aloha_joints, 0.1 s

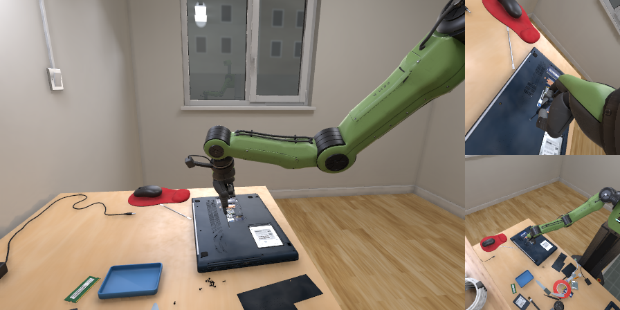R joints 25 26 71 -104 75, 483 -422 825, -17 26 -95, -5 -97 -26, 0, tips 17 36 106, 19 57 108, 6 45 63, -10 43 56. Torso joints 747. Camera 543 244 1181, -11 -96 -27, -99 11 1
[0.442, 0.457, 1.240, -1.811, 1.313, 0.00, 0.017, 0.036, 0.106, 0.019, 0.057, 0.108, 0.006, 0.045, 0.063, -0.010, 0.043, 0.056, 0.747]

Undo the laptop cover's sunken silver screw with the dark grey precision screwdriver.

[0.305, 0.476, 1.439, -1.771, 1.425, 0.00, 0.020, 0.057, 0.092, 0.023, 0.037, 0.093, 0.007, 0.045, 0.063, -0.010, 0.043, 0.056, 0.747]
